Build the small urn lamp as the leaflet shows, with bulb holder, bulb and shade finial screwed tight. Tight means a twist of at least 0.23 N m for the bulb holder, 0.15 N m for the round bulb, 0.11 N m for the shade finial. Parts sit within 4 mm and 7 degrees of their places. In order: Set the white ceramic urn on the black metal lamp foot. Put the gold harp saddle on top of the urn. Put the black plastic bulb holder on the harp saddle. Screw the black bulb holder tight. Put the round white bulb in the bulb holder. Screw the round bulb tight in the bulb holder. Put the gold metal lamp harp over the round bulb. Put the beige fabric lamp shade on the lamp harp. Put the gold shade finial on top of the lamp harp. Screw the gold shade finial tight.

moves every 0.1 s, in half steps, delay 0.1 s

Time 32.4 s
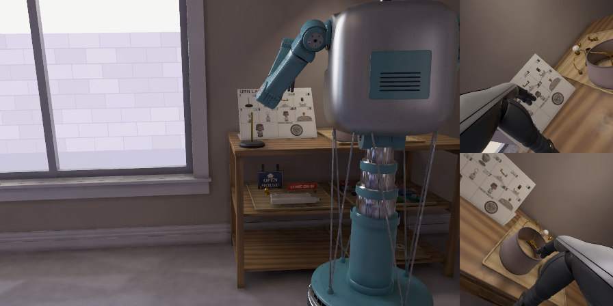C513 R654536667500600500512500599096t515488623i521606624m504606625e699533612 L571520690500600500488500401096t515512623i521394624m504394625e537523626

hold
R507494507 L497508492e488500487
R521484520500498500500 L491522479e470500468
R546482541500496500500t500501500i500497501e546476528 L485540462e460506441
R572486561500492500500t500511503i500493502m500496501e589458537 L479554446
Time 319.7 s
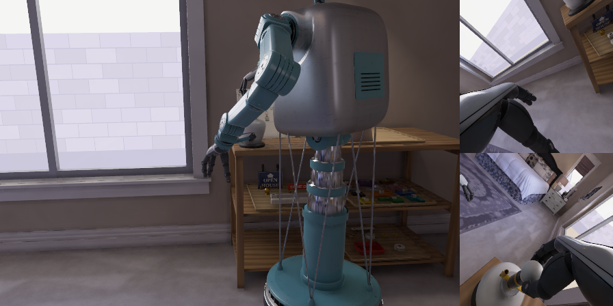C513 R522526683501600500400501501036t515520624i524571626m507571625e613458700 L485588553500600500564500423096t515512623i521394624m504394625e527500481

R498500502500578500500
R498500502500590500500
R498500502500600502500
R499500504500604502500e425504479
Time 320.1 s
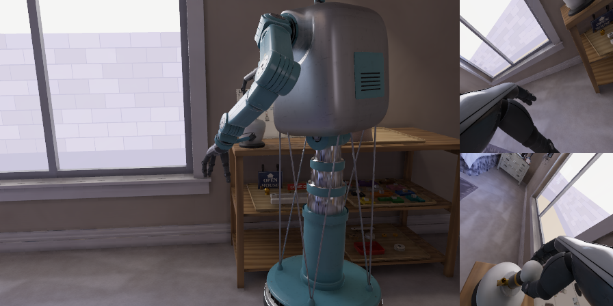C513 R522526683501600500420501560036t515520624i524571625m507571625e606458699 L485588553500600500564500423096t515512623i521394624m504394625e527500481

R499500504502606500500e416500473
R499500504502604500500e411506465
R498500502502604500500e417514462
R498500502500604500500e422520460
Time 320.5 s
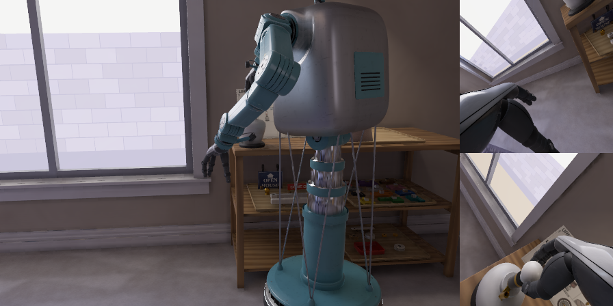C513 R522526684500600500482500598036t514520625i524570625m507571625e589460693 L485588553500600500564500423096t515512623i521394624m504394625e527500481

R500500502500604498500e428522457
R500502502500604498500e431506452
R500500500500592498500t501507499i500498500m500498500e442486453
R500500502500572500500t501500500i500501500m500500501e457482463
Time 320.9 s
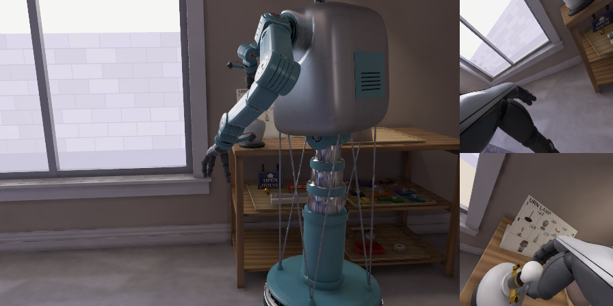C513 R522527683500600500551500586036t513519624i524570625m506571625e575461684 L485588553500600500564500423096t515512623i521394624m504394625e527500481

R500500502500544500500t501499500i500501500m500501500e475492477
R500500502500520500500t501499500i500502500m500501499
Rt501499500i500503500m500502499
Rt501498500i500503500m500503500
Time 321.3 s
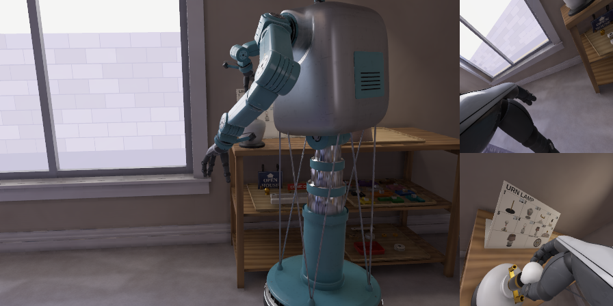C513 R522527684500600501567499574041t513516625i524572626m506573625e572460681 L485588553500600500564500423096t515512623i521394624m504394625e527500481

R500500500498490500500t502493500i500509500m500509501
R498500500500470500500t502491500i500509500m500509501
R498500500500444500500t501496500
R500500500500416500500
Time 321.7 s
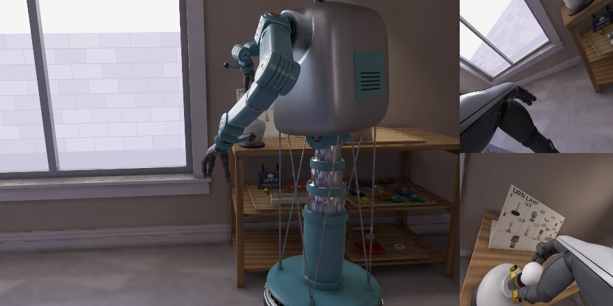C513 R522527684500600501550499587058t515509625i524582626m507582626e575458683 L484588553500600500564500423096t515512623i521394624m504394625e527500481

R500500500498398498500
R500500498498392500500t500501500
R500500498500394500500
R500498500500394500500e582482540
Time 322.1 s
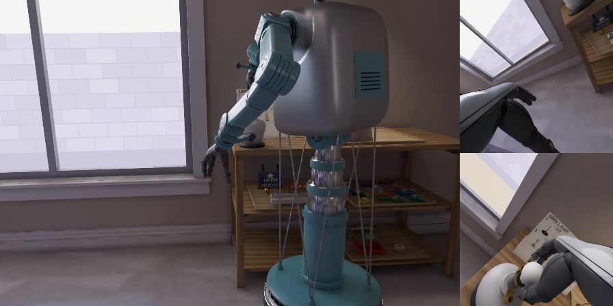C513 R522527684500600500476500597057t515510625i524582626m507582626e588454692 L485588553500600500564500423096t515512623i521394624m504394625e527500481

R500500500498392500500e585486535
R500500500498392500500e587494531
R500498500498396500500e580498524
R500498500498404500500e560492514
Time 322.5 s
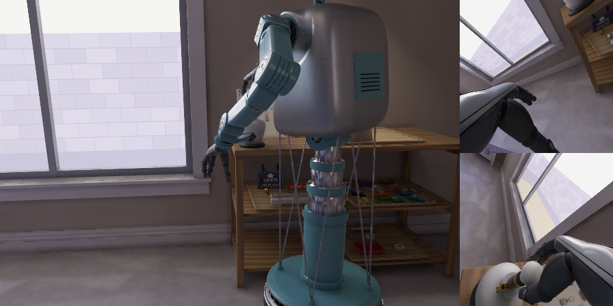C513 R522527683501600501415501553057t515510625i524582626m506582626e605452698 L484588554500600500564500423096t515512623i521394624m504394625e527500481

R500500500498412500500
R498502502498424500500
R497498504498434500500
R496498502498438500500e511532509
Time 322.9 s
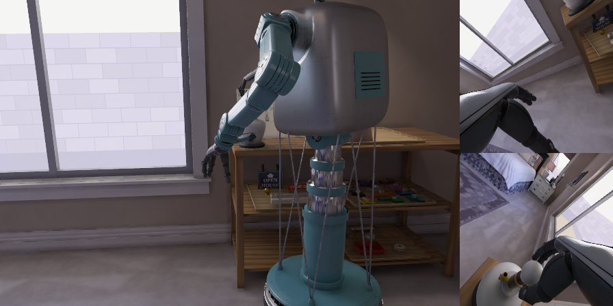C513 R522526683501600500400501498057t515510625i524582626m506582626e611450699 L484588553500600500564500423096t515512623i521394624m504394625e527500481

R498500500500436500500e512572515
R500502500500430500500e506594511
R500500502498424502500e490588503
R502500500498414500500e463566495
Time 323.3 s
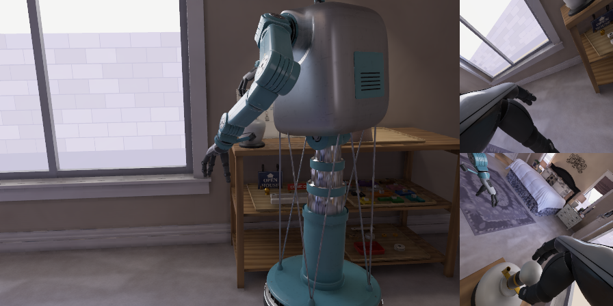C513 R522526683500600500413500451057t515510625i524582626m506582626e611467701 L485588553500600500564500423096t515512623i521394624m504394625e527500481

R500502498500402500500e433544484
R498500498500394500500e412526473
R500500498500392500500e398512461
R500500498502408500500e406502460
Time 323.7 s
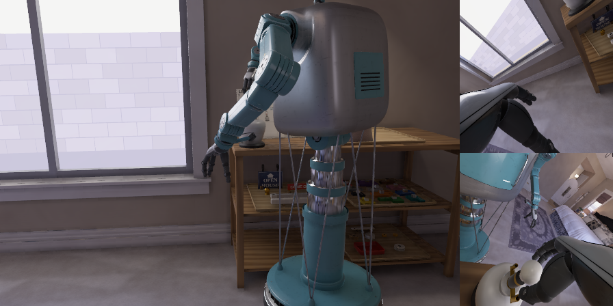C513 R522526683500600499469499405057t515510625i524582626m506582626e595474696 L485588553500600500564500423096t515512623i521394624m504394625e527500481

R500500500502432500500e429496465
R500500500502460500500
hold
R500500500502496498500
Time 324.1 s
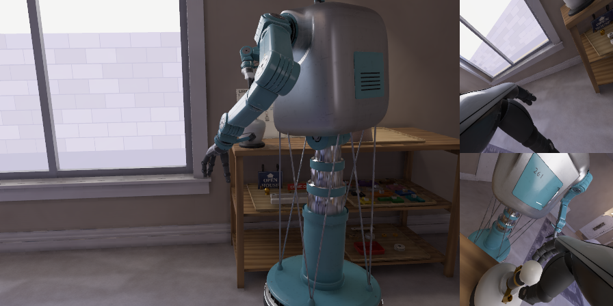C513 R522526683500600499501499400057t515510625i524582626m506582626e585473691 L484588553500600500564500423096t515512623i521394624m504394625e527500481

hold
R500500500502500500500
hold
R500500502
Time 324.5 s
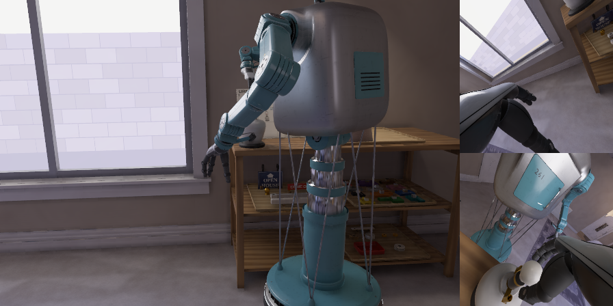C513 R522526683500600500502500400057t515510625i524582626m506582626e585473691 L485588553500600500564500423096t515512623i521394624m504394625e527500481

Rt500504500i500496500m500496500
Rt500505500i500495500m500495500
Ri500495500m500495500
Rt500504500i500495500m500494500
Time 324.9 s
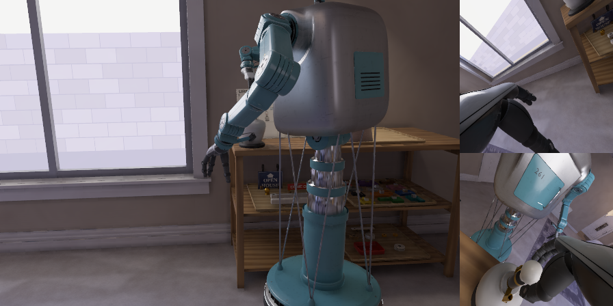C513 R522526683500600500502500400049t515514625i524578626m506578626e585473691 L485588553500600500564500423096t515512623i521394624m504394625e527500481

Rt500504500i500495500m500494500
Rt500504500i500494500m500494500
Rt500504500i500494500m500494500
Rt500505500i500499500m500500499
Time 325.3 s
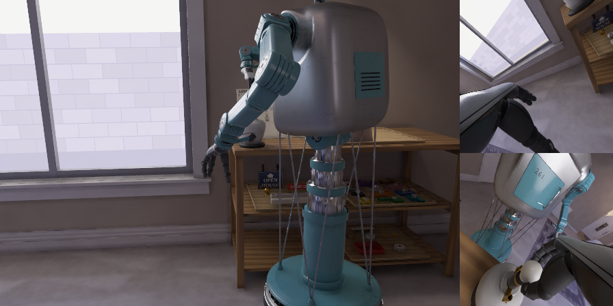C513 R522526683500600500502500400039t515518625i524572626m506572626e585473691 L485588553500600500564500423096t515512623i521394624m504394625e527500481

Rt500505499i500497499m500497499
Rt501513497i499493498m500494497
Rt501519496i499489498m499489497
R500500500
Rt501519496i499488498m500489497
hold
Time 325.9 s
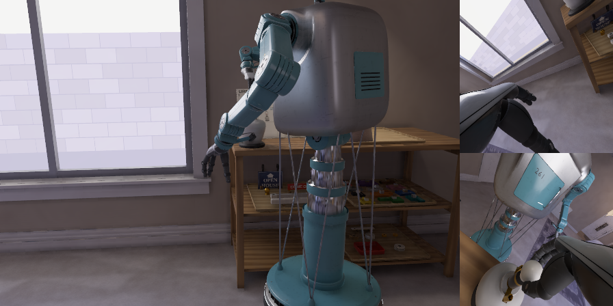C513 R522526683500600500502500400036t515520624i525571626m507571625e585473691 L485588553500600500564500423096t515512623i521394624m504394625e527500481

hold
R500498502500520500500
R500500502500544500500
R502500502500574500500
R500500502502596500500e598492542
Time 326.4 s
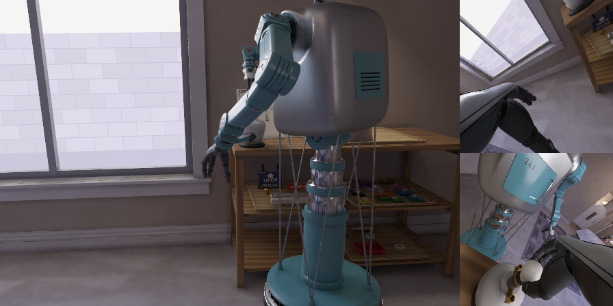C513 R522527683501600500472500404036t515520624i525571626m507571625e594474695 L484588553500600500564500423096t515512623i521394624m504394625e527500481

R502500502500608502500e601480535
R502502504500608502500t503519496e592470526
R502500502500598502500e567454516
R502500502498586502500e541446507
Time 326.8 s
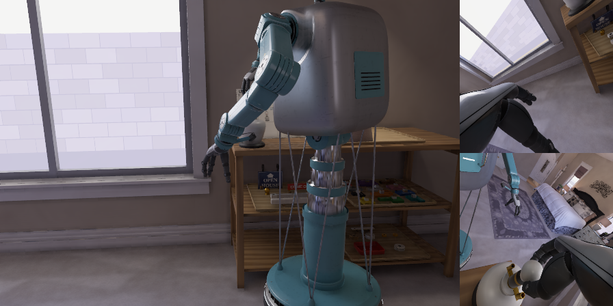C513 R522527683501600501414501448035t515521624i525571626m507571625e611468701 L485588553500600500564500423096t515512623i521394624m504394625e527500481

R502500502498578502500
R502500500498574500500e512468500
R502500500500572500500e508506503
R502500500500574500500e504540503
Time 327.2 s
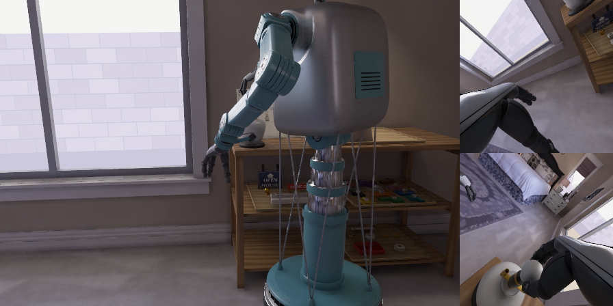C513 R522527683501600500400501499035t515521624i525571626m507571625e614462701 L484589553500600500564500423096t515512623i521394624m504394625e527500481

R502500500500588502500e486544500
R502500500500602502500
R500500500502610500500
R500500500502608500500
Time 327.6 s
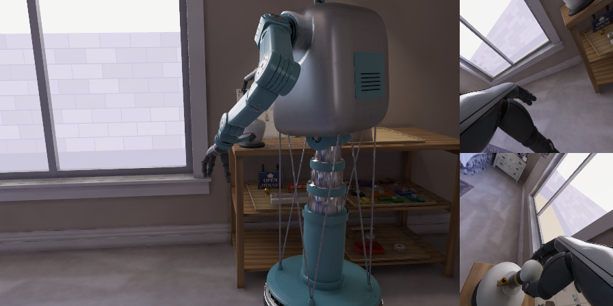C513 R522527683501600499423501563035t515521624i525571626m507570625e607468700 L485588553500600500564500423096t515512623i521394624m504394625e527500481

R502500500502588502500
R500500500502562502500e447502481
R500498500502532500500t505519496i497490497
hold
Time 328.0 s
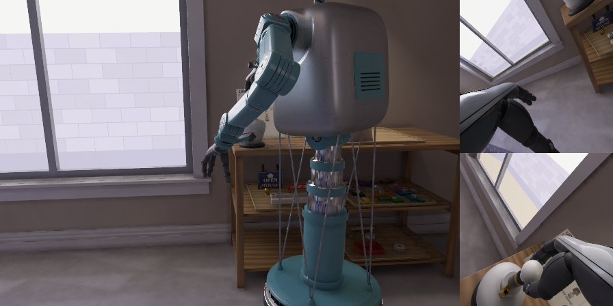C513 R522527683500600500459500591034t513521624i525570626m507570625e596470697 L484588553500600500564500423096t515512623i521394624m504394625e527500481

R500498502500504500500
R500498502500502500500
Rt507519496
R500498500500506500500
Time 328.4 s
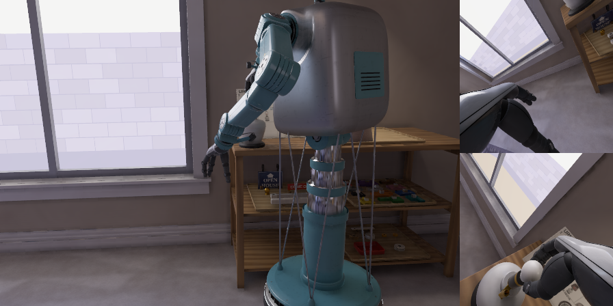C513 R522527683500600500460500592034t513521624i524570625m507570625e596470696 L484588553500600500564500423096t515512623i521394624m504394625e527500481

R502498500500514500500
R502498500500524500500
R500498500500536500500
R500498500502538500500
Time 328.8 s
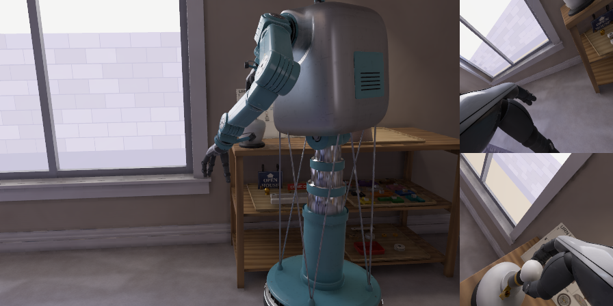C513 R523527683500600500475500597034t513521624i524571625m507569625e593471695 L485588553500600500564500423096t515512623i521394624m504394625e527500481

R498496500502532500500t508519495m499492497
R498496500500520500500
R498496500500510500500
hold
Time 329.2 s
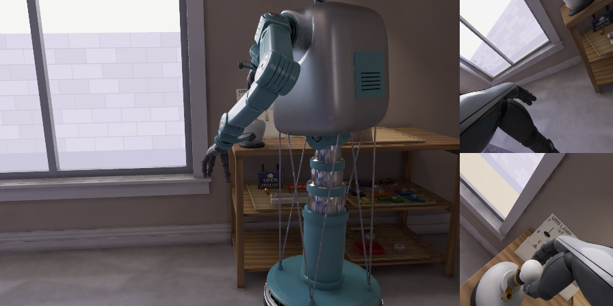C513 R523527683500600500490500599034t513521624i524570625m506569625e589472693 L485588553500600500564500423096t515512623i521394624m504394625e527500481

Rt510519496i498489498
hold
R498496500500504500500
R498496502500510500500e489482495
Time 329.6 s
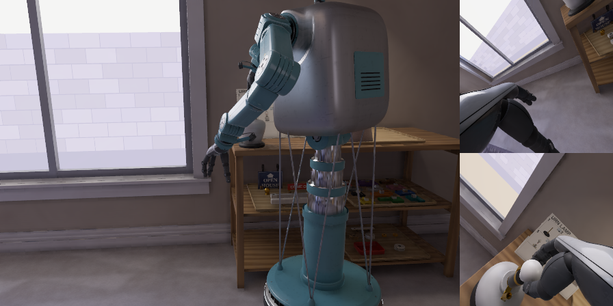C513 R523527683500600500491500600034t514521624i524570626m506569625e589472693 L485588553500600500564500423096t515512623i521394624m504394625e527500481

R498496502500518500500e483472492
R498496500500532502500e474468485
R500498500502540502500i498489497m500495499e467476482
R500496502502536500500e472478483
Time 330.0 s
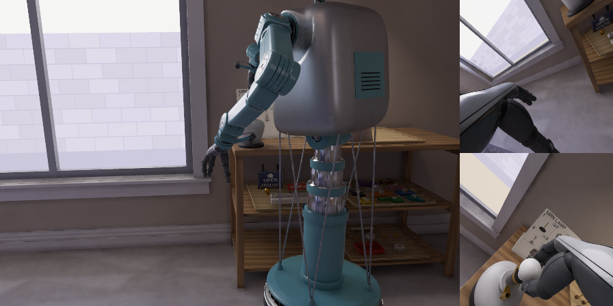C513 R523527683499600500510500600032t517521624i523570626m506565624e584467690 L485588553500600500564500423096t515512623i521394624m504394625e527500481

R501498504500526500500e480480486
R501496506500516500500t503519495m500499500e491484491
hold
R500498502
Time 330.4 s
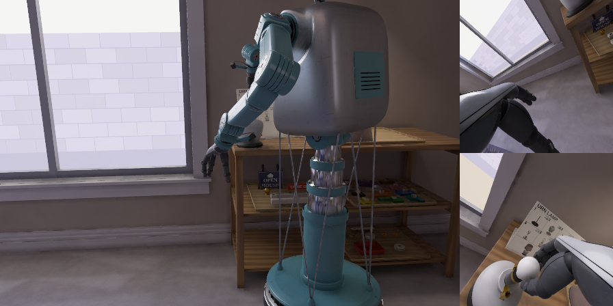C513 R523527683500600500522500598030t519523624i523571626m506564624e581464689 L485588553500600500564500423096t515512623i521394624m504394625e527500481

hold
Rt501517496i499488497m500501500
Rt501515497i499489497
Rt500506499i500495499m500499500
Rt501500500i500501500m500499500
Rt501500500m500501500
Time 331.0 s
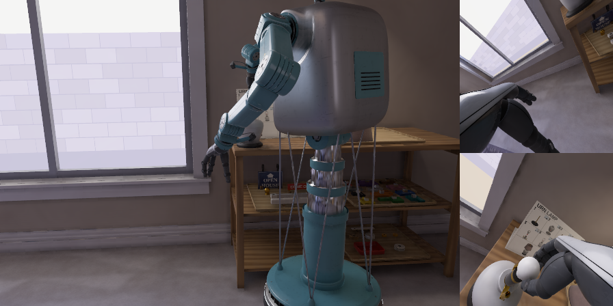C513 R522527683500600500522500597032t518520624i523571625m506564624e581464688 L484588553500600500564500423096t515512623i521394624m504394625e527500481

Rt501500500i500503500m500503500
Rt501501499i500503500m500503500
Rt500499499i500505500m500505500
Rt499493500i500509500m500514501
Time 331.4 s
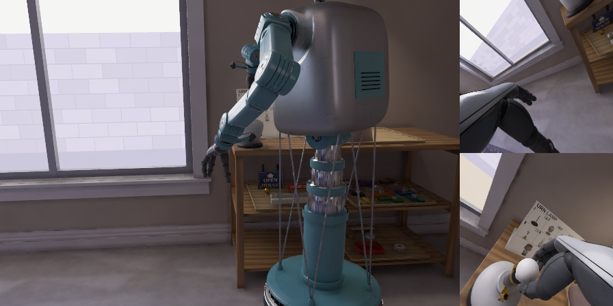C513 R523527683500600500522500597040t518516624i523575626m506567624e581464688 L485588553500600500564500423096t515512623i521394624m504394625e527500481

Rt498492500i500508500m500515501
Rt497492500
Rt498498500
Rt499502500m500502500
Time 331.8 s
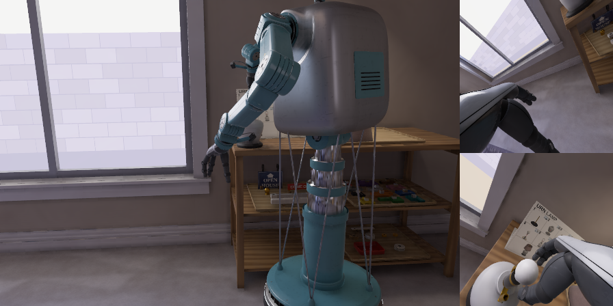C513 R523527683500600500522500597058t515510624i523582626m506582625e581464689 L485588553500600500564500423096t515512623i521394624m504394625e527500481

hold
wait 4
R500500500500494500500
R498498500500484500500
R494498503500472500500
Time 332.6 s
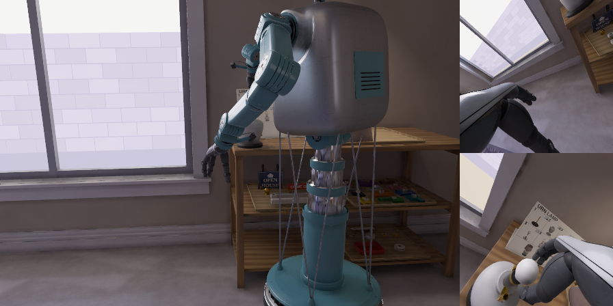C513 R522527683500600500517500599057t515511624i523583626m506583625e582464689 L484588553500600500564500423096t515512623i521394624m504394625e527500481

R494498503500464500500
R496498502500466500500
R498500500500474500500t500502500i500499500m500499500
R500500500500486500500t500505500i500495500m500495500
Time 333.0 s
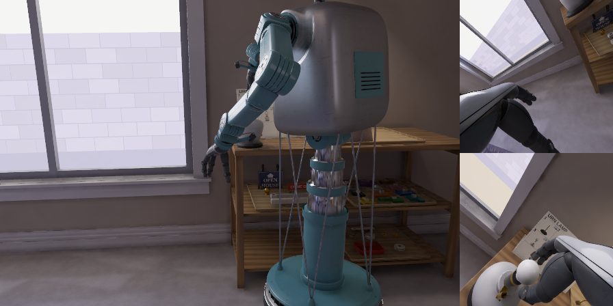C513 R522527684500600500494500600057t516511624i523582626m506583625e586463691 L485588553500600500564500423096t515512623i521394624m504394625e527500481

hold
Rt500505500i500495500m500495500
Rt500504500i500495500m500495500
Rt499504500i500495500m500496500
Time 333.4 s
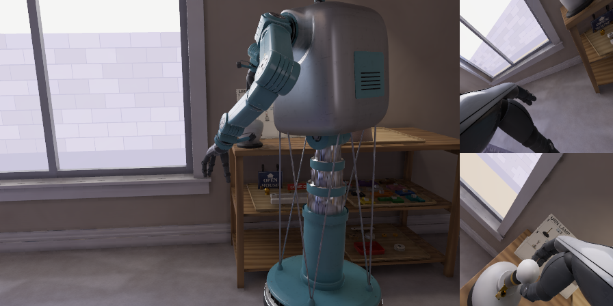C513 R522526684500600500492500600045t516516624i523576626m506576625e587462692 L485588553500600500564500423096t515512623i521394624m504394625e527500481

Rt500499500i500495500m500496500
Rt500498500i500495500m500496500
Ri500495500m500496500
Ri500499500m500496500
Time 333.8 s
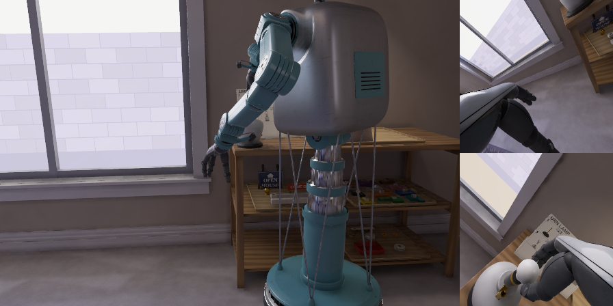C513 R522526684500600500492500600041t515515625i523571626m506571625e587462692 L485588553500600500564500423096t515512623i521394624m504394625e527500481

Rm500496501
R500500500500510500500m500496501
R500502500500522500500m500495500
R498502498500538500500m500494500e472504483
